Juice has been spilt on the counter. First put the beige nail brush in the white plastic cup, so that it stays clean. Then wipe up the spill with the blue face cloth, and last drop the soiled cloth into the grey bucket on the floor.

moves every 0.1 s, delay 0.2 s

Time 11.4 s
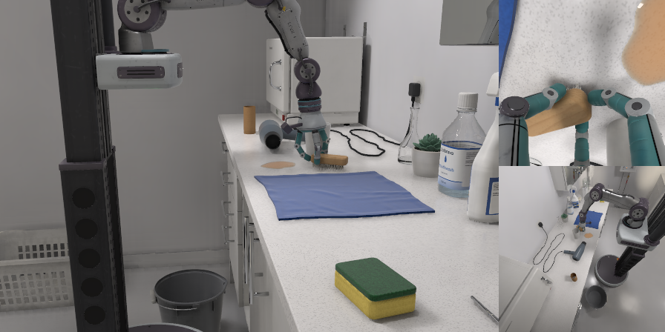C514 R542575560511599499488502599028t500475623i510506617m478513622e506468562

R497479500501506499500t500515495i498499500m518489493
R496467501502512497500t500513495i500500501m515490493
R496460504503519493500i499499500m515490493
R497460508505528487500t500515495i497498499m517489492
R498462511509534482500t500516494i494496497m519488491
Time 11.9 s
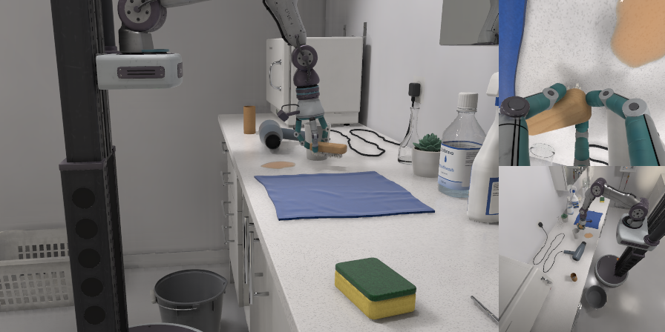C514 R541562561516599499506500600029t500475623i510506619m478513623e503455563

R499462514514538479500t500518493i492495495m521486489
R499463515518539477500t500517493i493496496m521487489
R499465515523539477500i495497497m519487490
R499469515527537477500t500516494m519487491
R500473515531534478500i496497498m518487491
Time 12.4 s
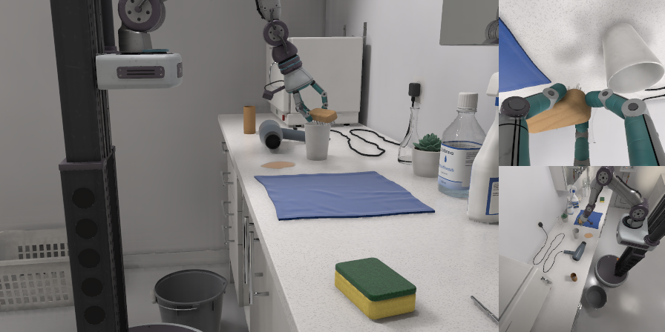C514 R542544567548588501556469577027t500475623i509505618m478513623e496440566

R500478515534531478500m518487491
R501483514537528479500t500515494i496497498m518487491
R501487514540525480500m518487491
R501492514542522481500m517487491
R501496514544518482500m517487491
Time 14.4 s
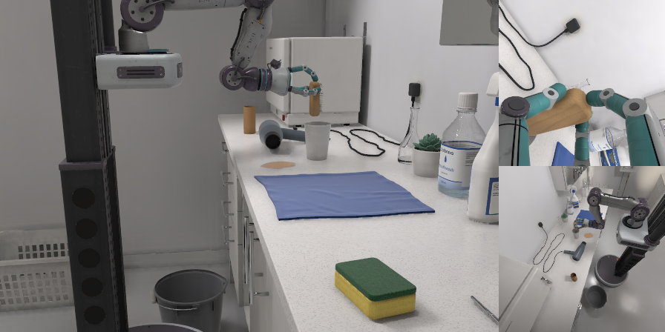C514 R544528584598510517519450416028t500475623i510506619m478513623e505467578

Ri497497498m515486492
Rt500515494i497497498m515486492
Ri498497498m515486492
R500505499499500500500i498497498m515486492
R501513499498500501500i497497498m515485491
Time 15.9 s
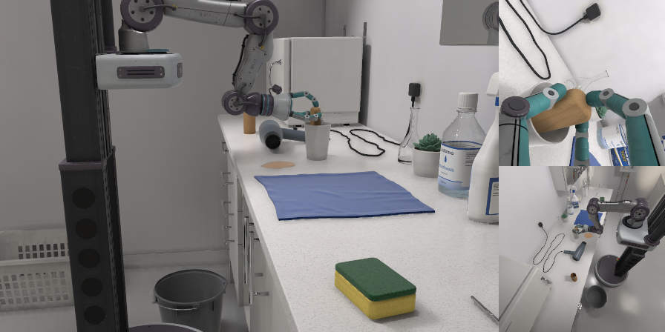C514 R545548584598511516520447417028t500475623i510506618m478513623e506485578

Rt500515494i498497498m515484491
Rt499514494i499498499m514485492
Rt500512495i499498499m514489493
Rt500506498i500499500m506494498
Rt500499500m499500500
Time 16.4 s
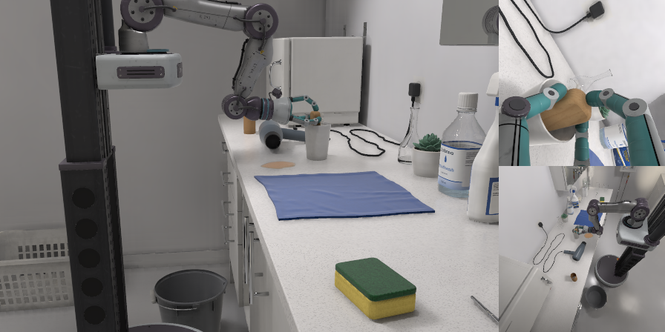C514 R545549584598512516520448417028t500475623i510506619m478513623e506486578

Rt500498500i502501500m498501500
Rt500496500i504502500m496502500
Rt500492500i513508503m493504500
Ri515508504
Rt500496500i513508504m497502500
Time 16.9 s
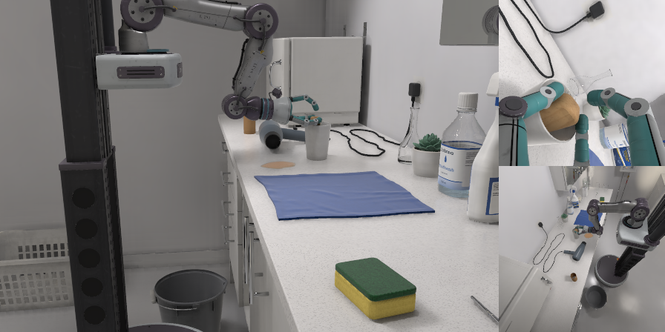C514 R545549584598512516520448417038t500470623i514508619m474515623e506486578

Ri509505502
hold
hold
R497493498i502501500
R494485497
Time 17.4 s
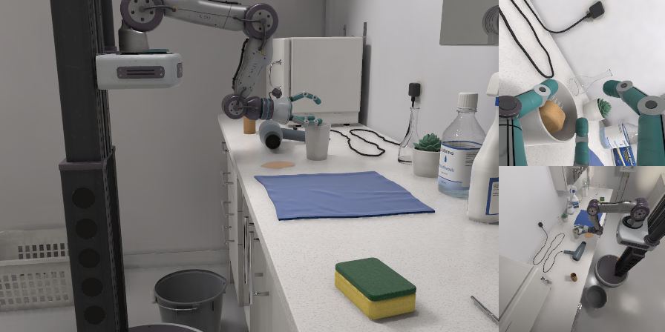C514 R545549584598512516520448417053t500466623i528516623m471517623e506486578

R492476490503502504500
R490472480508506510500t500498500i503502500m498501500
R493476466515512518500t500490500i509505500m491505500
R497486453521519525500
R500493446525524528500
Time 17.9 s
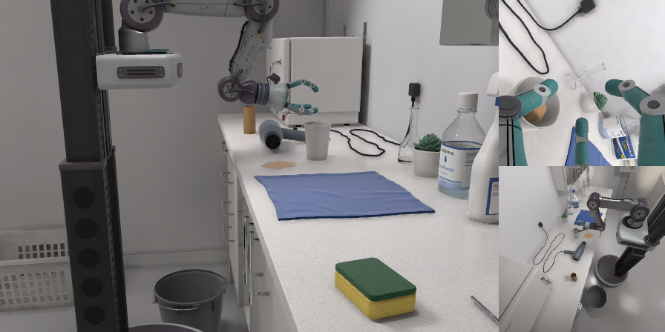C514 R541538577597524510519460410059t500463623i531518623m469518623e506470573

R500495444526527528500
R500497444526530527500
R500500445525532526500
R501503445524533525500
R501506445523535524500
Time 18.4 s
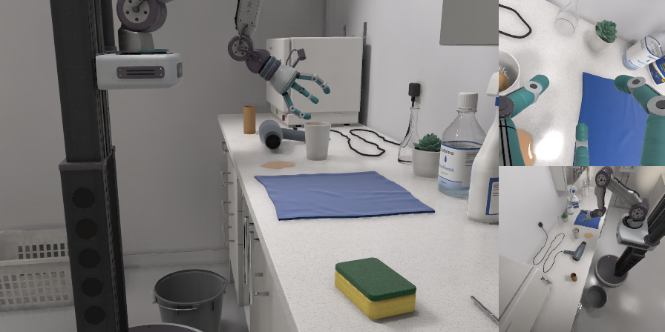C514 R541537552578562491485503401074t500456623i538522623m462522623e499446559

R502509444522536523500
R502512444521537522500
R502514445520538522500
R501516446518537522500
R500516450515534520500
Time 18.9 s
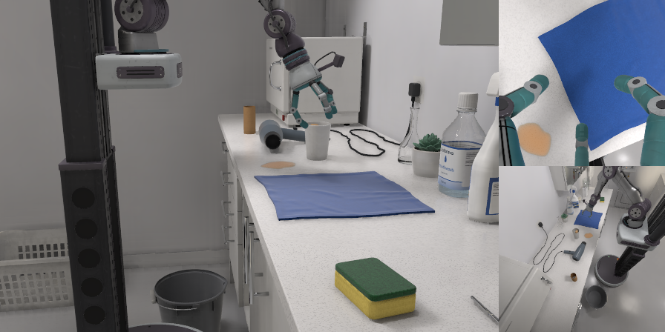C514 R541543525537592486425521437074t500456623i538522623m462522623e492439545

R500514458512529516500
R500510469508522512500
R500506479505515508500
R499503489503508504500
R499501496
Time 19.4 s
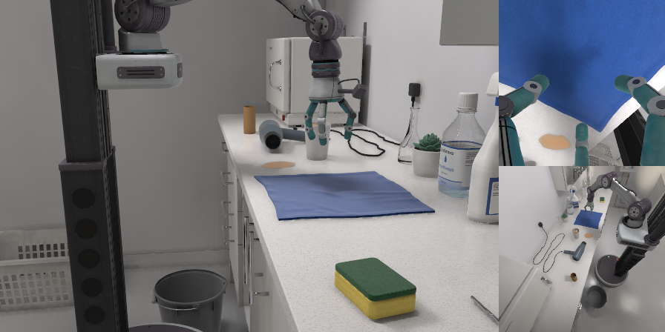C514 R540550505503600498401503487074t500456623i538522623m462522623e496460531

R499499499500500500500
R500499500
hold
hold
R499506501
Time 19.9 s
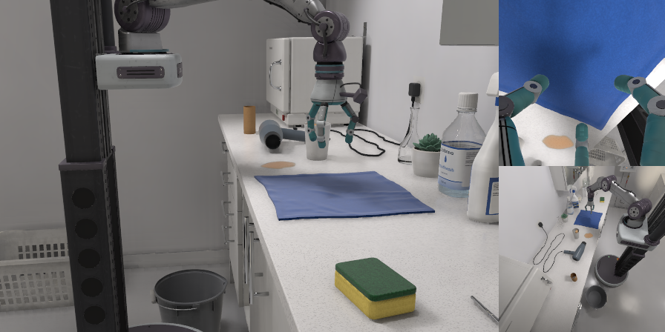C514 R540551503501600499400501491074t500456623i538522623m462522623e496466529

R499515501
R499526501
R499535502
R499537502500500501500
R500532501
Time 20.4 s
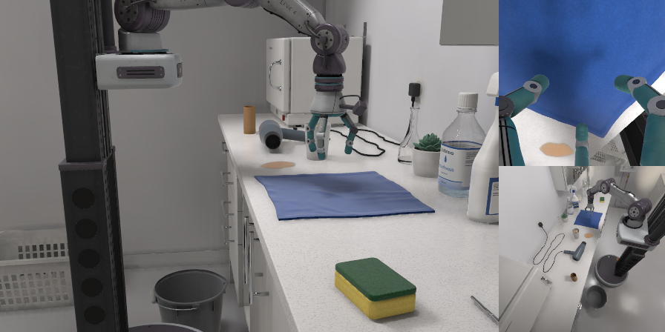C514 R540561503501600500400501491074t500456623i538522623m462522623e497473529

R500524501500499500500
R499518501
R499514500
R499513500
R499512500
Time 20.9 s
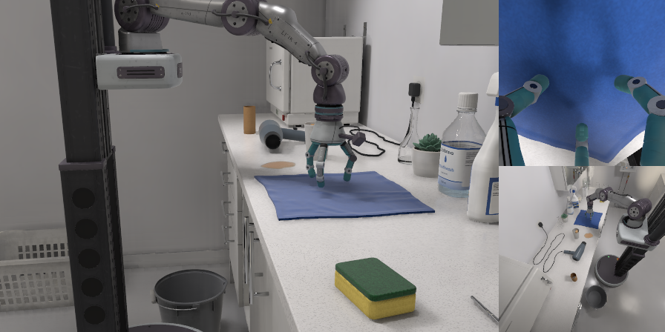C514 R540574504500600500400500490074t500456623i538522623m462522623e497487529

R500511500
R500508500
hold
R499503500
hold
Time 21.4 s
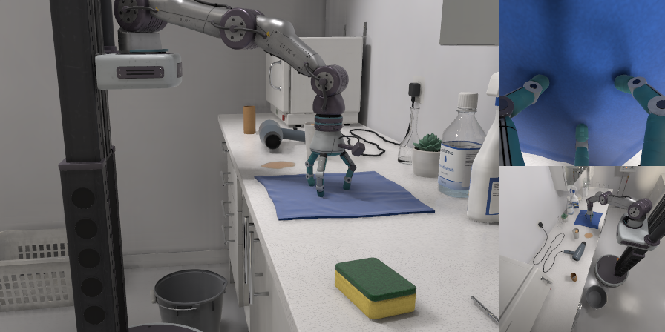C514 R540578504500600500400500490075t500456623i538522623m462522623e497492529

hold
R499501500i501500501
R499500500t500505500i495497501m505497500
hold
hold
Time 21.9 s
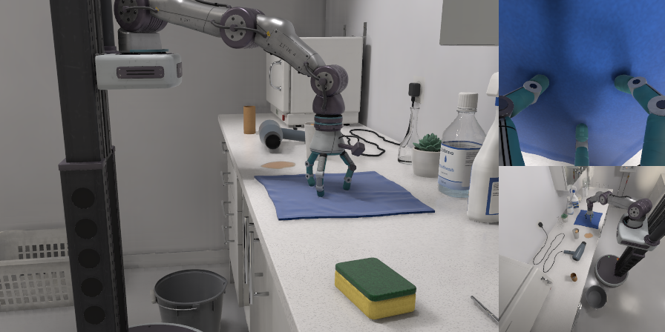C514 R540577504500600500400500490074t500456623i537522623m462522623e497492529

Rt500505500i496498500m504497500
Rt500505500i496497500m504498500
Rt500505500m504498500
Rt500505500i496497500m504498500
Rt500505500i495497500m504498500
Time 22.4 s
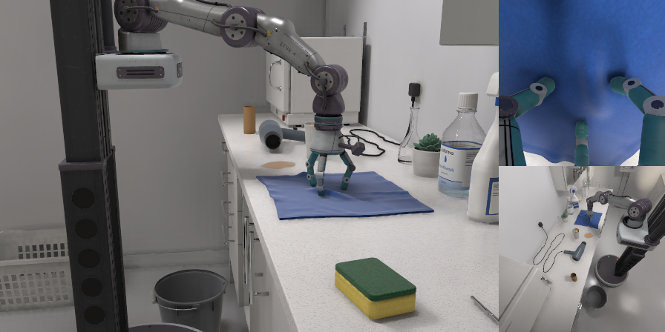C514 R540577504500600500400500490062t500463623i533519623m467519623e497491529

Rt500505500m504498500
Rt500505500i495497500m504498500
Rt500505500i495497500m499500500
Rt500505500i495497500
Rt500505500i495497500
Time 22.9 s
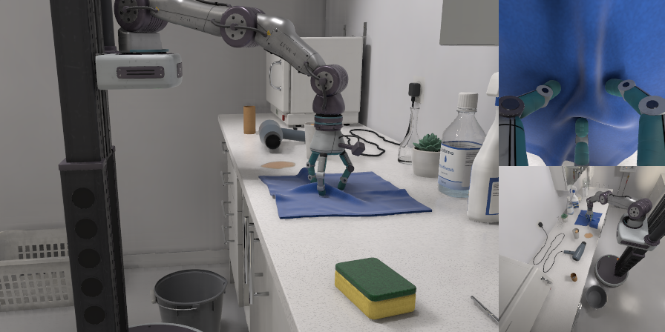C514 R540577504500600500400500490051t500470623i528516623m471517623e497491529

R499501500t500505500i495497500
Rt500505500i495497500
Rt500506500i495497500
Rt500506500i495497500
Rt500506500i495497500
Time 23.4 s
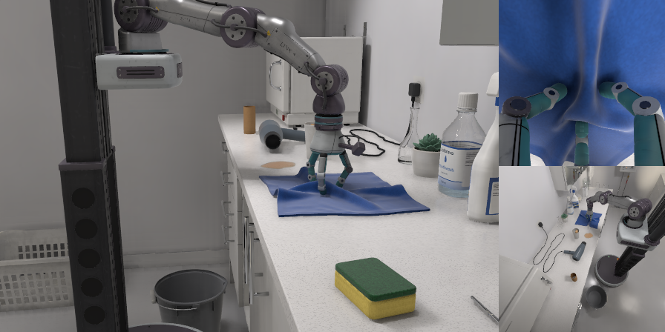C514 R540577504500600500400500490044t500476623i523513623m470518623e497492529

Rt500506500i495497500
Rt500506500i495497500
Rt500506500i495497500
Rt500506500i495497500
Rt500506500i495497500
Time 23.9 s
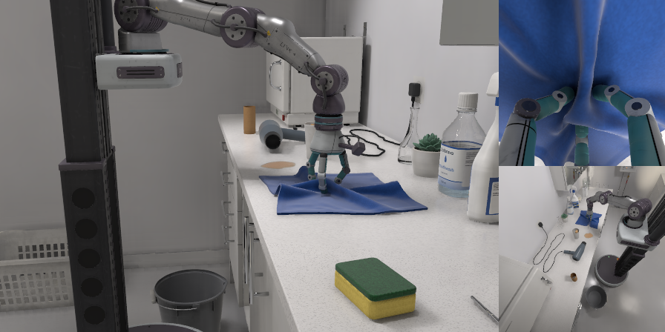C514 R540577504500600500400500490032t500486623i516509623m469518623e497492529

Rt500506500i495497500
Rt500506500i495497500
Rt500506500i495497500
Rt500506499i495497499
Rt500502499i494496499
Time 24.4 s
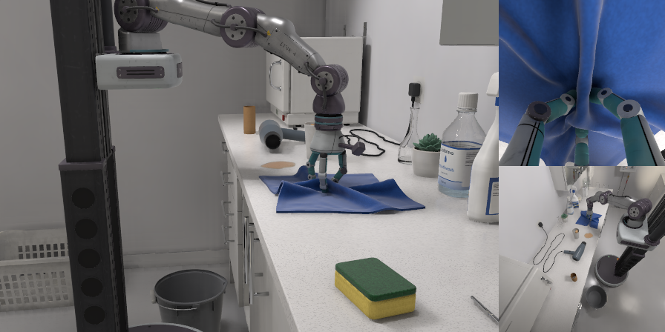C514 R540577504500600500400500490024t500492624i511506624m469518623e497492529

Rt500509496i490494495m507496499
Rt500520487i477487483m523487492
Rt500530478i467481468m535480482
Rt500533474i464479462m533481478
Rt500533474m521488486
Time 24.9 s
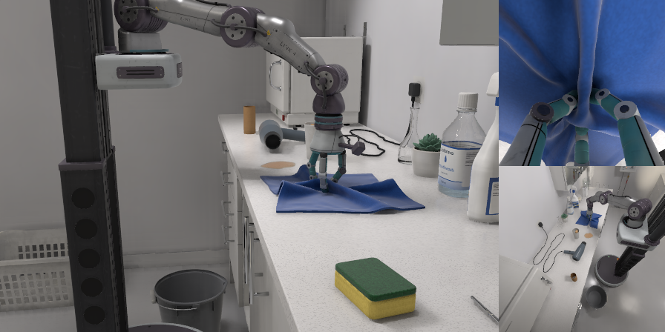C514 R540577504500600500400500490013t500494624i509505624m481511620e497491529

Ri464479463m515491490
Rt500533474
Rm515491489
Rt500534473i464479462
R499500501m516491488
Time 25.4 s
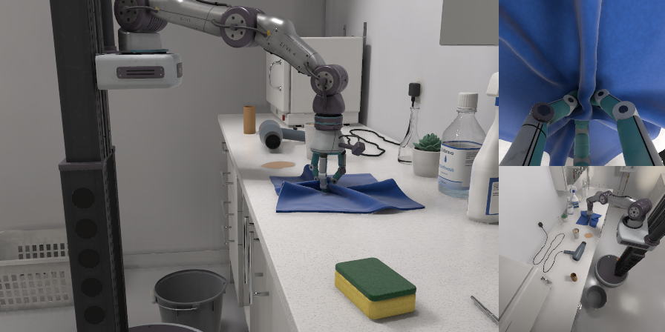C514 R540577504500600500400500490003t500494624i508505624m491505616e497491529

R498493502
R498483503
R497470505
R495461508t500535473
R494455511500501500500
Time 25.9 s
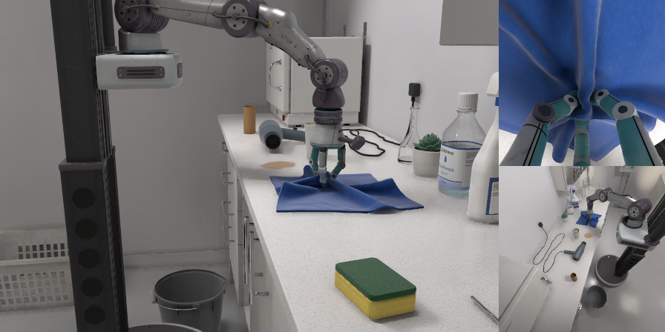C514 R540573504500600500400500490003t500494624i508505624m492505616e498486529

R493454515i463479461
R490458523t500535472m517490487
R486465533t500536472
R483476542500499500500i462478460
R481486549
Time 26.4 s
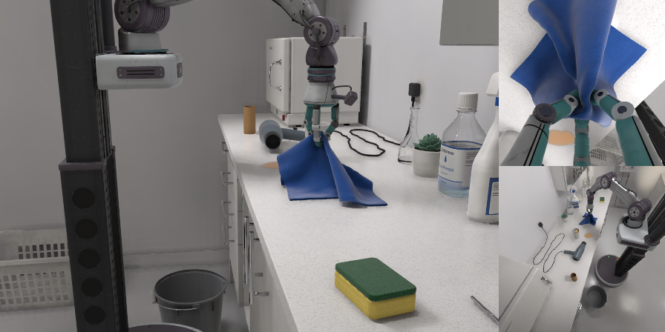C514 R536550515501600500400501491003t500494625i508505624m492505617e496455535

R480494551500498500500t500536471i462478459m517490486
R480498551500498500500
R481499547500497500500
R484499540500497500500
R488500529500498500500
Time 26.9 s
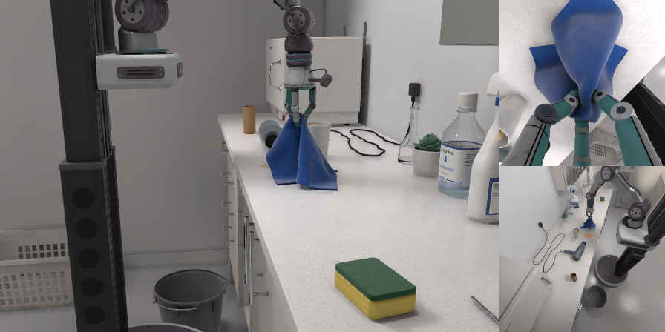C514 R528546538502600499401502488003t500494626i508505625m492505617e494442547

R492500519500498500500
R496500510
R498500503
hold
hold
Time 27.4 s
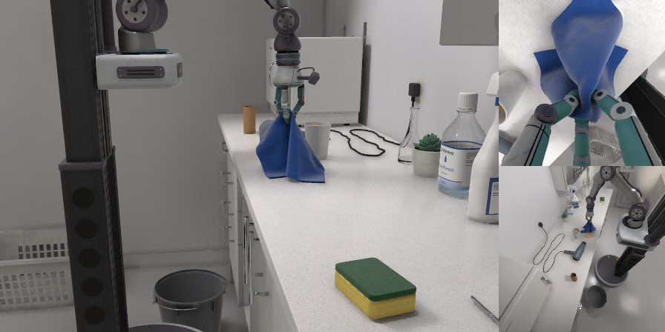C514 R524546550503600499401503485003t500494626i508505625m492505617e494438555

hold
hold
R499500500
hold
hold
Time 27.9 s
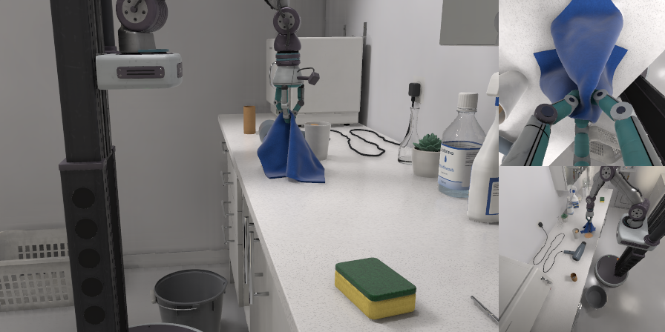C514 R524546550503600499401503485003t500494626i508505625m492505617e494438555

R500499500
hold
hold
hold
R498510502500499500500
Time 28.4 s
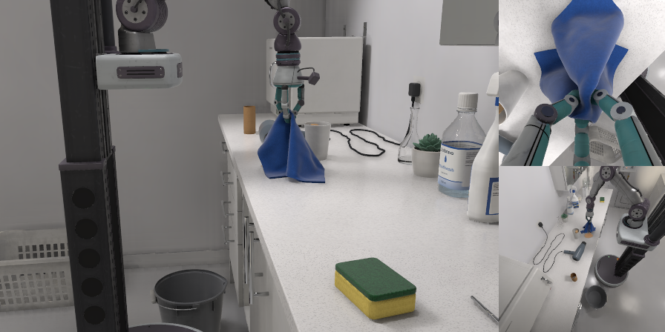C514 R524546550503600499401503485003t500494626i508505625m492505617e494438555

R496522506500498500500
R495534510500497500500
R496540512500496500500
R496543512500496499500
R496542513500496499500m518490486
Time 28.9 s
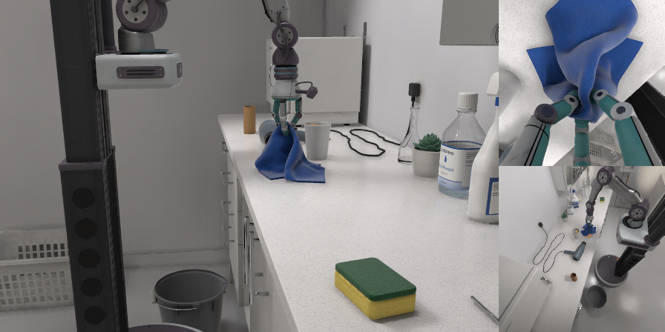C514 R523556553503600500402502482003t500494626i508505625m492505617e497444556

R502536515500495499500
R509527518500494499500
R512517524500492499500
R510509529500491500500
R502504531500490500500
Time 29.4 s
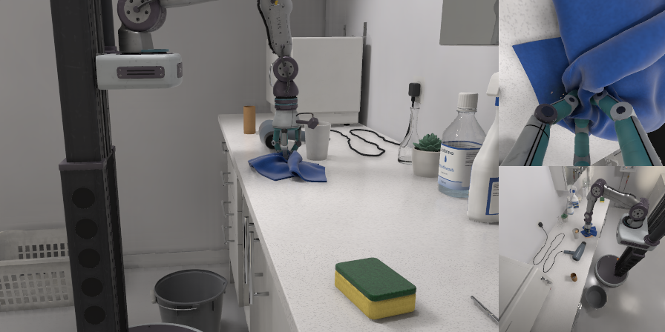C514 R525575563503600500404503471003t500494626i508505625m492505617e505463564

R491503531500490500500
R479503524500492500500
R471503514500494500500
R467503500500498500500
R467503488500503501500
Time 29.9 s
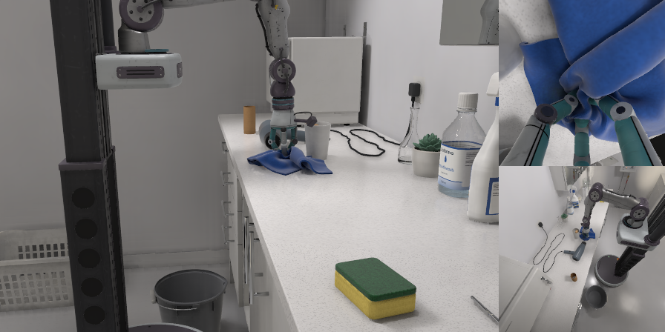C514 R522576575504600500409504458003t500494626i508504625m492504617e505463573

R472503477500507501500
R481503469500510501500
R494503465500512501500
R506503466500512501500
R518502473500509501500
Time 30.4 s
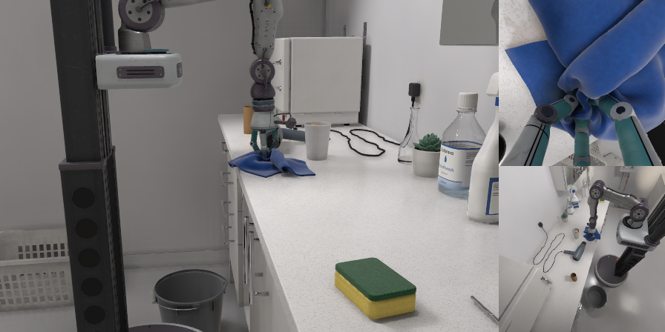C514 R510576566504600500405504469002t500494626i508505625m492504617e505460566

R528502483
R532503497500500500500
R531503510500497500500
R525502521500493499500
R518502528500491499500
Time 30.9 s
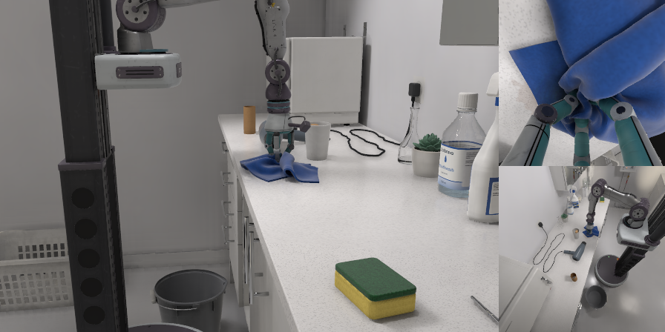C514 R522576560503600500403503474002t500494626i508505625m493504617e505463562

R506503532500490500500
R493503532500490500500
R480502525500492500500
R471502515500495500500
R467503501
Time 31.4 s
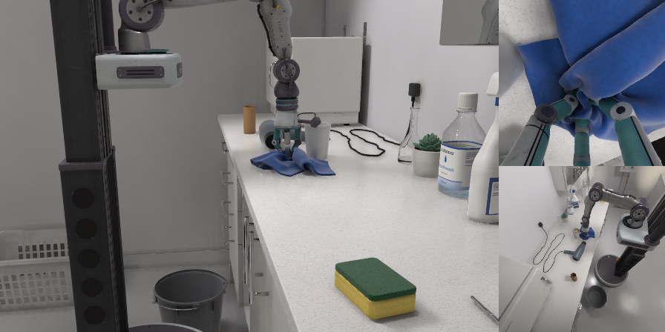C514 R525576574504600500409504460002t500494626i508504625m493504617e505463571

R467503488500502501500
R472502477500507501500
R481502469500510501500
R494503466500511501500
R507503468500511501500
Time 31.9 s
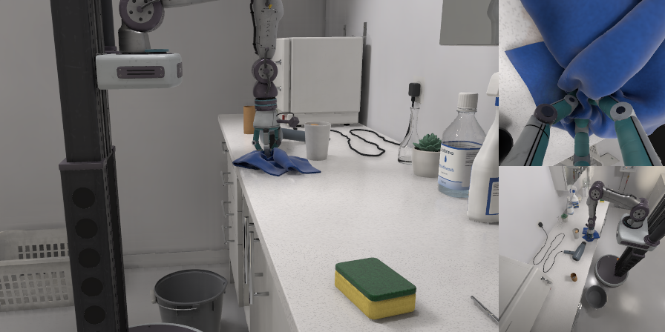C514 R510576569504600500407504464002t500494626i508505625m493504617e505460569

R520502477500508501500i462478458
R529502489500503500500
R530502505500498500500
R525502518500494500500
R513498524500492500500
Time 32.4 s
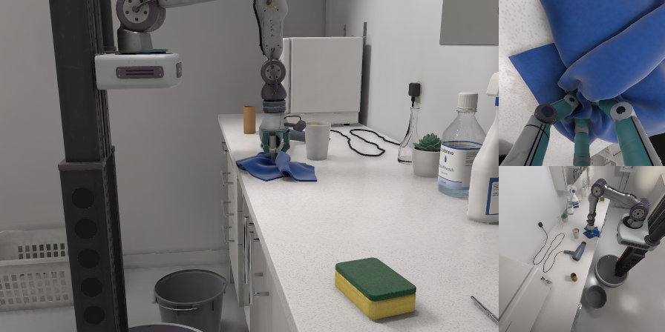C514 R519576561503600500404503473002t500494626i508505625m493504617e505462562

R501491525500492499500
R496475517500495499500
R496457507500498500500
R495445501500499501500
R493441500
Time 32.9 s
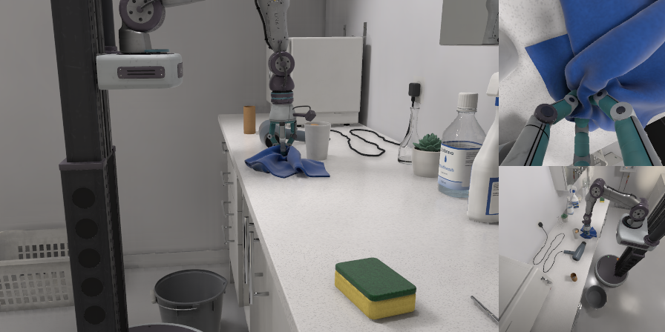C514 R522566571504600500407504463002t500494626i508505625m493504617e502453570

R490439500500499501500
R488438501500499502500
R487437501500499502500
R487438501500499502500
R487440500500499502500
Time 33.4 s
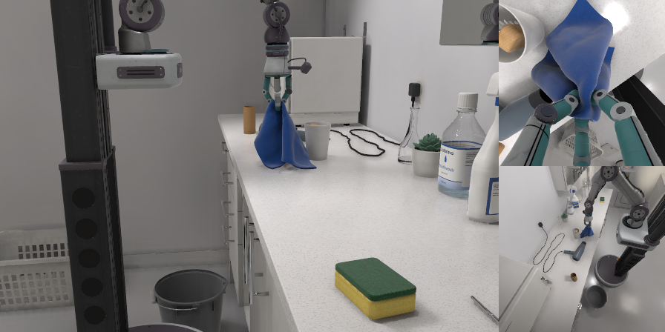C514 R518534572503600500408503462002t500494626i508505625m493504617e486428570

R488445500500499502500
R491457500500499502500
R494471500
R497485499
hold
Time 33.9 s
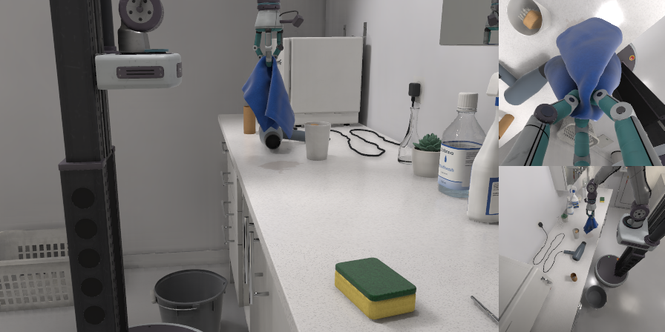C514 R513510573501600500408501460002t500494626i508505625m493504617e468415569

hold
hold
hold
hold
hold
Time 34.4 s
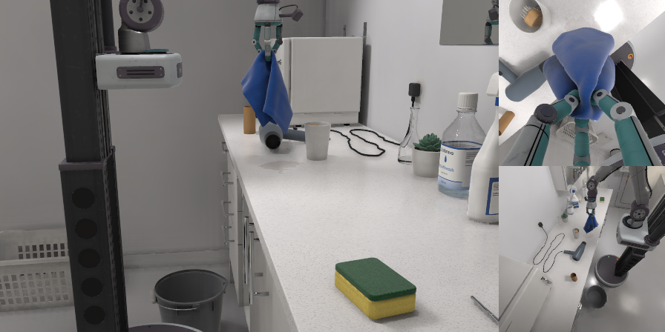C514 R513508573500600500408500460002t500494626i508505625m493504617e468414569

hold
R499499507500496500500
R498499518500493500500
R496498531500488500500
R493497541500485500500
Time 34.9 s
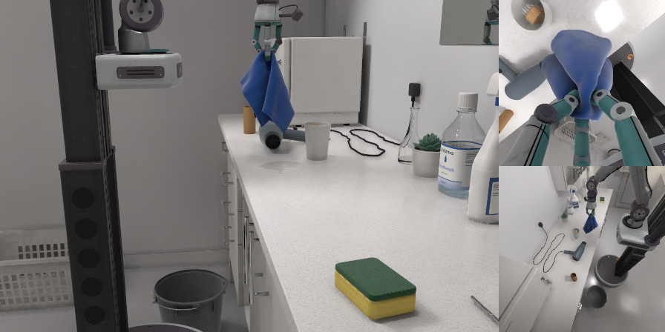C514 R513508577500600500410500456002t500494626i508505625m493504617e467414570

R488497550500481500500
R483496556500479500500
R477496558500477500500
R471496557500477500500
R467496554500477500500
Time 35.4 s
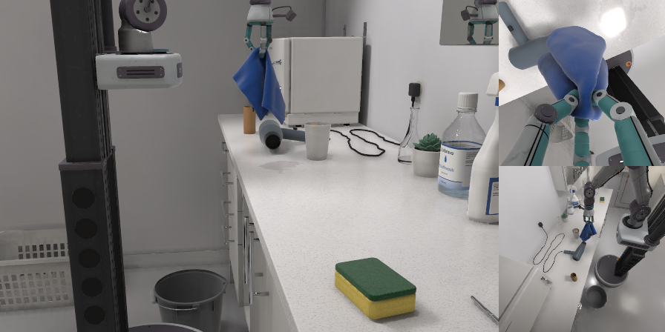C514 R507507600500600500427500432002t500494626i508504625m493504616e466415579

R463496551500477500500
R458497548501477500500
R455499546501478500500
R453505542501479499500
R453513539502479499500
